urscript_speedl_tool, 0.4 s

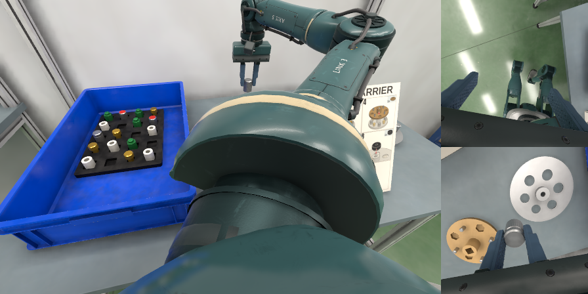R 94 278 641, 1 100 3, -100 1 -2, 29. L -376 67 -193, 0 100 0, 31 0 95, 110. Base. Head -72 42. Camera 474, 0 67 74, 100 0 0

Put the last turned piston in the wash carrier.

speedl(in_tool([0.000, 0.000, 0.000, 0.00, 0.00, 0.00]), a=5) # right
rq_move(255) # right
speedl(in_tool([0.000, 0.000, 0.000, 0.00, 0.00, 0.00]), a=5) # left
rq_move(0) # left
set_base([-0.228, -0.096, -0.497])
set_head([0.00, 0.00])
